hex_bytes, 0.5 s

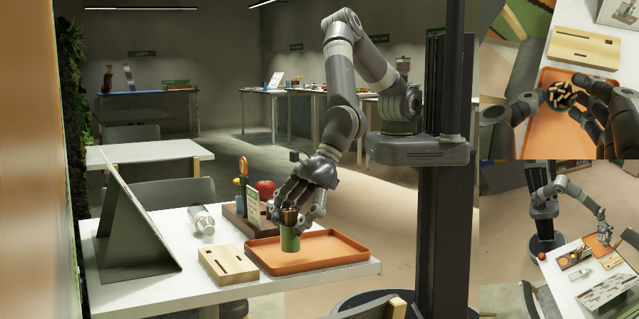R 115 378 1177, -50 82 -26, -47 0 88, 43, tips 0 -32 176, 30 27 177, 0 34 179, -30 27 178. Base. Camera 1214, -1 18 98, 100 3 0

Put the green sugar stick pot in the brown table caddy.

8349E667E72C7F9935D068007D880D80081280880081880B80080F7FD800800800
